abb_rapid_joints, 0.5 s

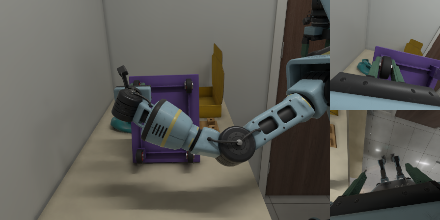R joints 132 3 -58 110 -65 115 -64, 299 12 319, 0 0 -100, 0 -100 0, 110. L joints 17 67 58 64 -52 79 -64, 416 713 289, 90 -44 -6, -44 -90 0, 28. Torso joints 369. Base. Camera -468 979 581, 85 -35 -39, -40 -92 -5
T_ROB_R: MoveAbsJ [132.0,3.2,-57.9,110.1,-65.3,115.2,-64.0], vmax, fine, tool0;
T_ROB_R: g_MoveTo 110.0;
T_ROB_L: MoveAbsJ [17.0,67.0,58.3,64.3,-52.4,79.2,-64.0], vmax, fine, tool0;
T_ROB_L: g_MoveTo 27.6;
Set_torso [368.6];
Set_base [0.0,0.0,0.0];

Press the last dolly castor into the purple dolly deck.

T_ROB_R: MoveAbsJ [132.0,3.3,-57.8,110.2,-65.2,115.2,-64.0], vmax, fine, tool0;
T_ROB_L: MoveAbsJ [21.4,59.4,69.6,51.2,-43.5,91.5,-73.2], vmax, fine, tool0;
T_ROB_L: g_MoveTo 17.7;
